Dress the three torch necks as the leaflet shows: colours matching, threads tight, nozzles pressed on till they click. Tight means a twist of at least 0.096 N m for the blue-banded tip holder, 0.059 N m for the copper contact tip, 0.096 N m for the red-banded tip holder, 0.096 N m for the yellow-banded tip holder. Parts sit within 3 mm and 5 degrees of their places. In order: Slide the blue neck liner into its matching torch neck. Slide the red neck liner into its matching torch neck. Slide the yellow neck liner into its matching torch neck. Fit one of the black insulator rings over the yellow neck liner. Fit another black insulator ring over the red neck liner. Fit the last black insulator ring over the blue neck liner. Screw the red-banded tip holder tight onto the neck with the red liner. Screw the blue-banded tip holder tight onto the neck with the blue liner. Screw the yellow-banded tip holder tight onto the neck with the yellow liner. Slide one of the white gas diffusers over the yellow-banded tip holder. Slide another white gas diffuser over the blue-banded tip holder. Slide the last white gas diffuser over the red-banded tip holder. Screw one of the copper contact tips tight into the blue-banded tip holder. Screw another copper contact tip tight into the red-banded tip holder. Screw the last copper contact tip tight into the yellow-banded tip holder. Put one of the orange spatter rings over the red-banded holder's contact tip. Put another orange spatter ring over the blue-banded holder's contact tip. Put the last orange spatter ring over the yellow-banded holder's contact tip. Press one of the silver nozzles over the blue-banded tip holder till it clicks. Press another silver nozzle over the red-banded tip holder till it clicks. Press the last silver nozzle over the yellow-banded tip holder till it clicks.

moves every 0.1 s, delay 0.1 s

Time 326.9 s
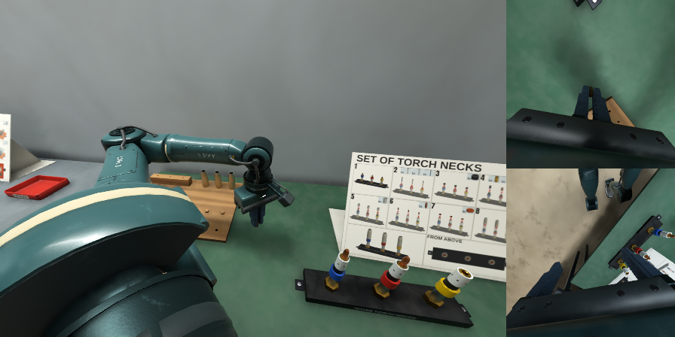C531 R584540240501600500435500576110e617521182 L508598338499600500417500444009e433545347 E550532

L553488483500481499500
L552488482500481499500
L552488482500481500500
L552487482500481500500e561489501
L552487482500481499500
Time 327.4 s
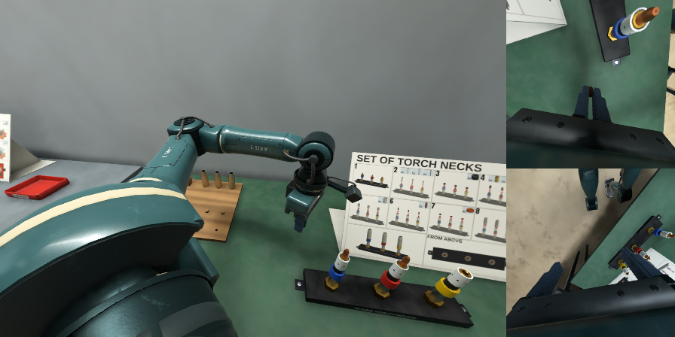C531 R584540240501600500435501576110e617520182 L535591329499600500441500419009e466542356 E550532

L552488481501481499500
L551488480501481499500
L551488480500481499500
L551488479500481499500
L552487478500481499500
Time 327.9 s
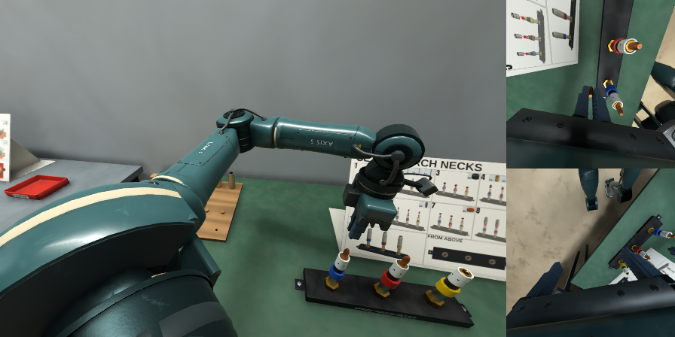C531 R584540240501600500435500576110e617520182 L562585318499600500472500404009e495537351 E550532

L552487477501481499500
L550487476501482499500
L550488476501482499500
L549489476500481498500
L544496479500481498500
